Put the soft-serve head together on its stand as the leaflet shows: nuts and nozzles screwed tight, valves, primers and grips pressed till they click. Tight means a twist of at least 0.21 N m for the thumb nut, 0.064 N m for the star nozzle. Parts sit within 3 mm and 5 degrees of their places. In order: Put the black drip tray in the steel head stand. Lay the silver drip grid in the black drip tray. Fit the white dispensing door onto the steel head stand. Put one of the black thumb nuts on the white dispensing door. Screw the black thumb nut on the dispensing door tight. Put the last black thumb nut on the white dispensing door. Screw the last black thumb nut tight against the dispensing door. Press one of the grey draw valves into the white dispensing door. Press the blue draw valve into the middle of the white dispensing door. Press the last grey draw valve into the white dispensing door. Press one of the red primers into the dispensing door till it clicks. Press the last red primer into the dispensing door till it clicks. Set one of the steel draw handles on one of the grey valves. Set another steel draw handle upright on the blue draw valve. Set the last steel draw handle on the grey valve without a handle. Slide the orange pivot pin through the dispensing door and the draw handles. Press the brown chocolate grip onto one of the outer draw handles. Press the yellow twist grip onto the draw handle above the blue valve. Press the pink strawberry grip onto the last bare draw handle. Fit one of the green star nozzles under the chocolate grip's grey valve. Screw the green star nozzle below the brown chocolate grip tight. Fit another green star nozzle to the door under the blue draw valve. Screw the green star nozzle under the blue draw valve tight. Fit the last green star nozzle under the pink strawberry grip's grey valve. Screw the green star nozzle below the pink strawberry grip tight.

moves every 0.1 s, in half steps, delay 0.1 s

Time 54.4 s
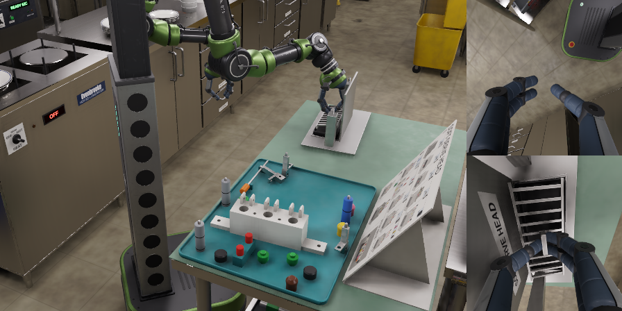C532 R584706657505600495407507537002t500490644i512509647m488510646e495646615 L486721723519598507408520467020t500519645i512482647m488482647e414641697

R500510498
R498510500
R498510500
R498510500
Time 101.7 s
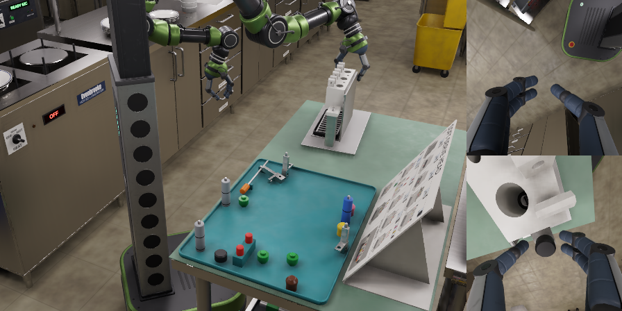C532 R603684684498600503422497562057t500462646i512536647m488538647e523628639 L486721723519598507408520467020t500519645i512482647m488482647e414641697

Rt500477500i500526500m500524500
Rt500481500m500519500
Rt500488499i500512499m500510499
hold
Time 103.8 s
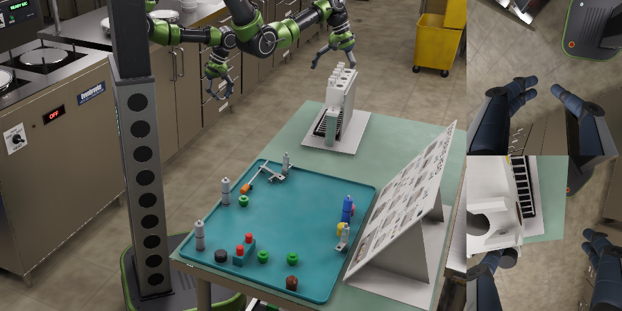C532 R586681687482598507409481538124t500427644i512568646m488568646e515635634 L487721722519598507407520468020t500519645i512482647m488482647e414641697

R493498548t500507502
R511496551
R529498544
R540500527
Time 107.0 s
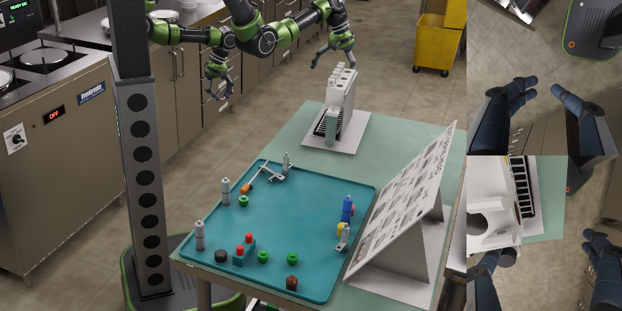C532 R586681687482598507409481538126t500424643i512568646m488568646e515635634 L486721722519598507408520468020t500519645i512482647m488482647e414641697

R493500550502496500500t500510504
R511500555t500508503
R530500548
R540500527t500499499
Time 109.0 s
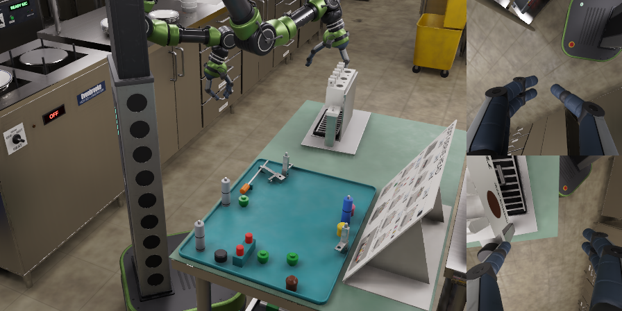C532 R583681693482598507410481538114t500437647i512568646m488568646e515633638 L486721722519598507408520467020t500519645i512482647m488482647e414641697

R540498503t500496499
R533496488t500495499
R521496483
R508498489t500496498
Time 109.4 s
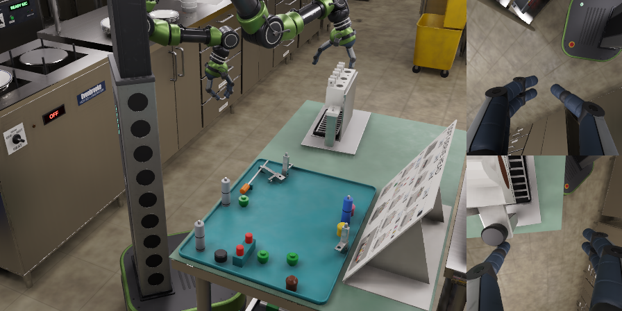C532 R590681697481598507409480537116t500435647i512568646m488568646e520629641 L487721723518598506408520467020t500519645i512482647m488482647e414641698

Rt500496498
Rt500496498
hold
hold
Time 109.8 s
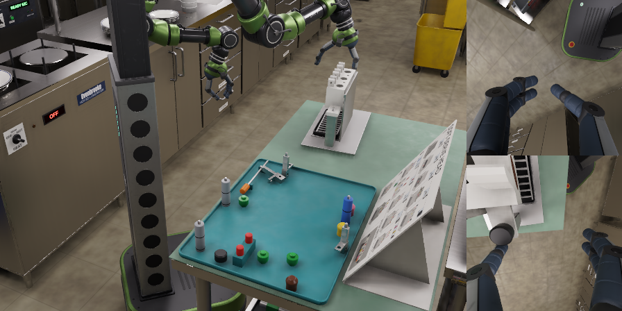C532 R592681696482598507409480536120t500431645i512568646m488568646e521629641 L486721723519598506408520467020t500519645i512482647m488482647e414641697

R499498494t500498500
R500498490
R501498486
R503498484t500501500
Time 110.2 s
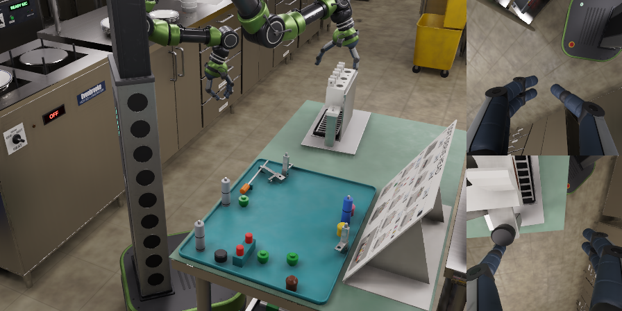C532 R592681695482598507409480536123t500428645i512568646m488568646e521629640 L486721723519598507408520467020t500519645i512482647m488482647e414641697

R501500482t500502501
R499500482
R497500481t500503501
R495500481
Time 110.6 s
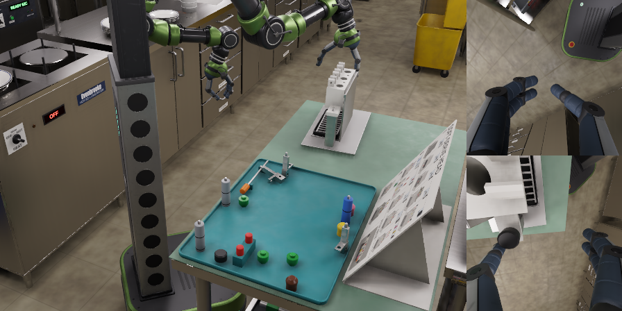C532 R593681693482598507409481536123t500428645i512568646m488568646e521630639 L486721723519598506408520467020t500519645i512482647m488482647e414641697

R493500482t500504501
R491500484
R488498486t500504501
R488498486t500505501
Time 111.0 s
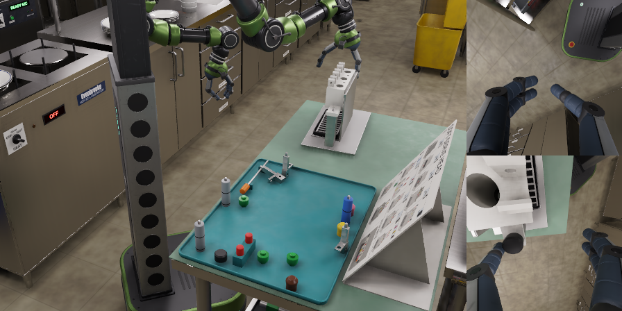C532 R593681690482598507409481536122t500429645i512568646m488568646e520631637 L487721723519598507408520467020t500519645i512482647m488482647e413641697

R486498487t500506502
R486498489
R483498491t500507502
R481498493
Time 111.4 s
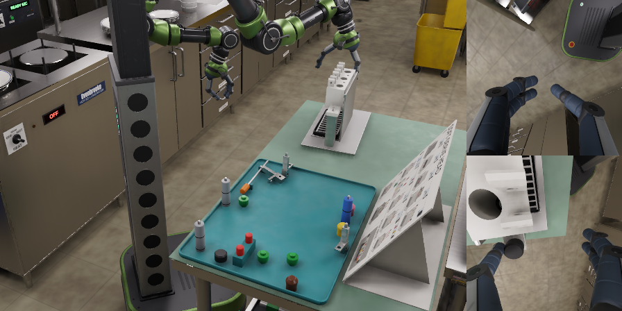C532 R591681688482598507409481536123t500428644i512568646m488568646e518632636 L487721723519598507408520467020t500519645i512482647m488482647e413641697

R480498496t500508502
R480498500t500507502
R479498502t500507503
R481498505t500507503
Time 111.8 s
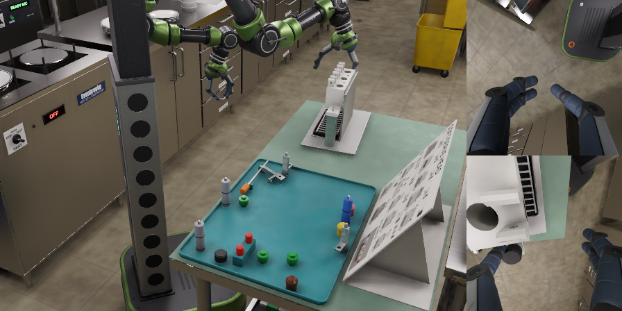C532 R589681686482598507409481537121t500430645i512568646m488568646e517634635 L487721722519598507407520467020t500519645i512482647m488482647e413641697

R481498507t500508503
R482498511
R483500513
R485500516
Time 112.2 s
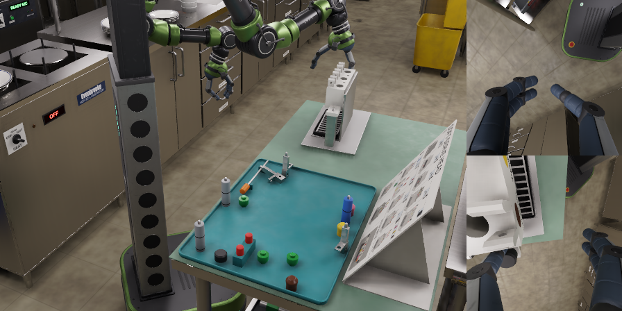C532 R586681686482598507409481538119t500432646i512568646m488568646e515635634 L486721722519598507408520467020t500519645i512482647m488482647e414641697

R487500516
R489498516t500501500
R491498517t500498499
R493498517t500496498
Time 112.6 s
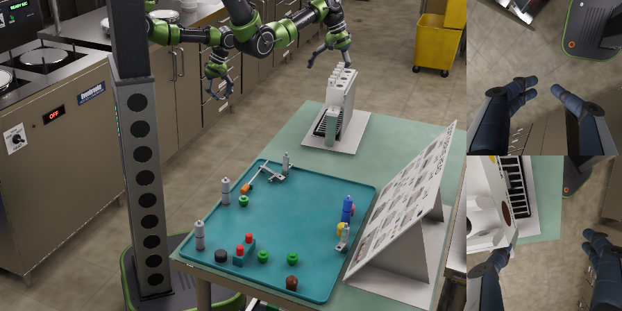C532 R584681688482598507409481538113t500438648i512568646m488568646e514635634 L486721722519598507408520467020t500519645i512482647m488482647e414641697

R495498515t500494498
R497498516t500494498
R501496516t500493498
R503496517t500493498
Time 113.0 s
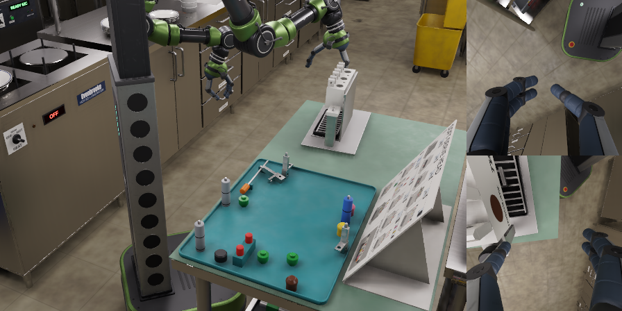C532 R583681691481598507409480537115t500436647i512568646m488568646e514635636 L486721723519598507408520467020t500519645i512482647m488482647e414641697

R505496517t500493498
R507496516t500492497
R510496512
R512496512t500492497
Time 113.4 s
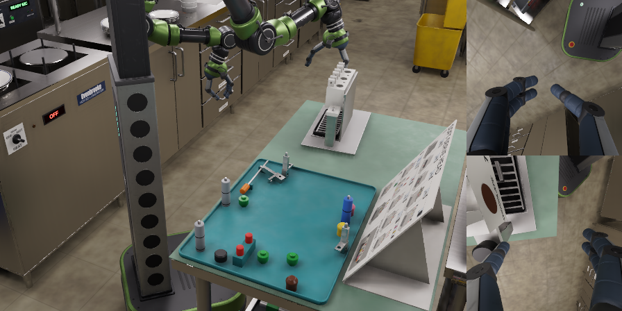C532 R583681694481598507409480537117t500434646i512568646m488568646e515633637 L486721723519598507408520467020t500519645i512482647m488482647e414641698

R512496510t500491497
R515496507
R515496505t500491497
R518496503t500490497
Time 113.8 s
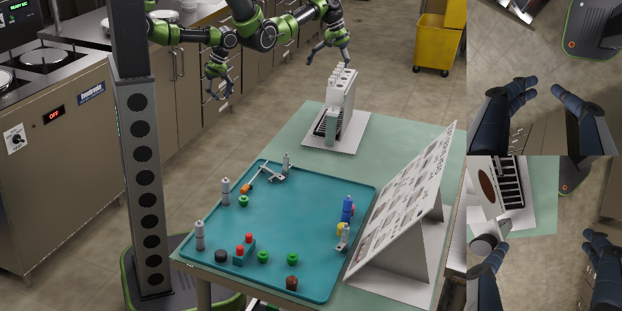C532 R584681696481598507409480537118t500433646i512568646m488568646e517632639 L486721723519598506408520467020t500519645i512482647m488482647e414641698

R518496501
R517496497t500490497
R515496495
R516496493
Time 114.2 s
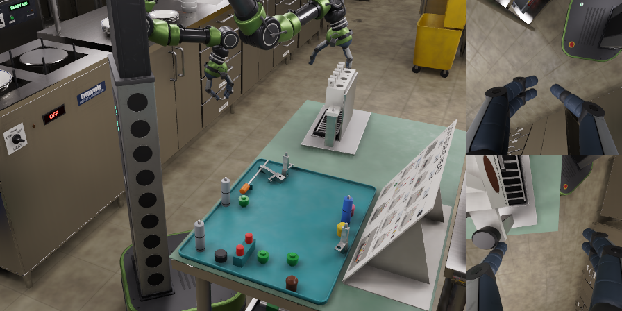C532 R587681697481598507409480536121t500430645i512568646m488568646e518630640 L486721723519598506408520467020t500519645i512482647m488482647e414641697

R516496493
R514498490t500496498
R512498488t500498498
R512498488t500501500
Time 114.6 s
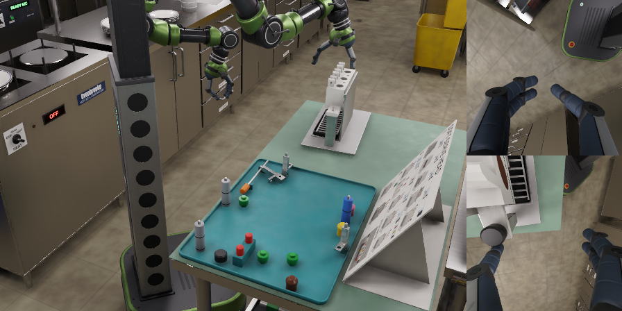C532 R589681697481598507409480536126t500425644i512568646m488568646e520629641 L486721723519598506408520467020t500519645i512482647m488482647e414641697

R510498488t500502500
R506498487t500503501
R505498485t500504501
R505498485t500504501
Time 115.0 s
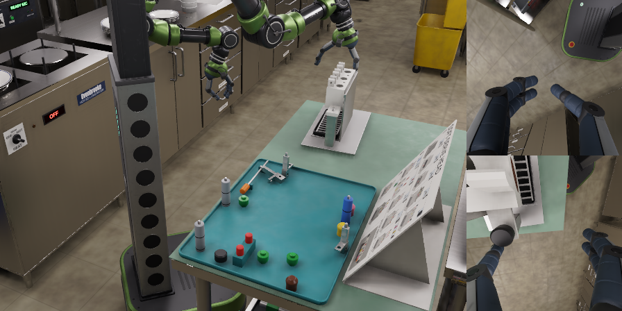C532 R592681695482598507409480536125t500426644i512568646m488568646e521629640 L486721723519598507408520467020t500519645i512482647m488482647e414641697

R503498482t500504502
R499498482
R498498479t500503502
R496500479
